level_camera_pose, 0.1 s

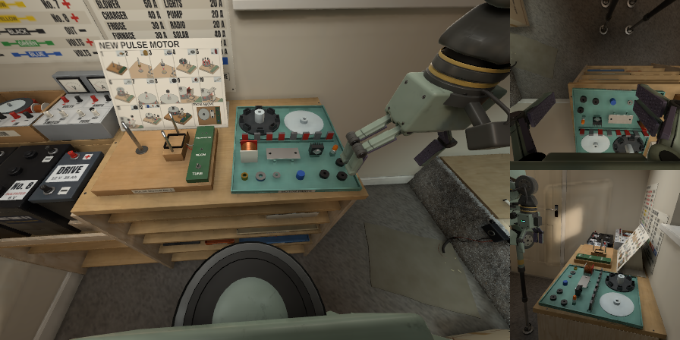R 229 245 208, 0 100 0, -100 0 -6, 120. Base. Head -3 52. Camera 468, 0 78 62, 100 0 0
R557561302500600500400500494120 B500500500 E500500

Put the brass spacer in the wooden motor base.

R554563304500600500400500494080 E501499
